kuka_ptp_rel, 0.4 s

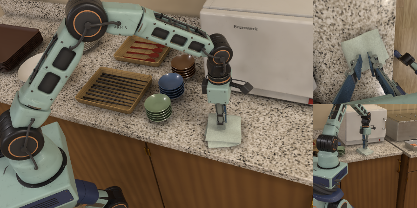R joints -5 41 -12 87 10 53 24, 591 -32 877, 1 0 -100, -57 -82 -1, 19. Torso joints 313. Camera 262 -741 1734, 13 71 -69, 93 -33 -16

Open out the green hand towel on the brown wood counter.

PTP_REL {A1 0.08, A2 0.74, A3 0.18, A4 0.50, A5 0.17, A6 -1.25, A7 -0.12}
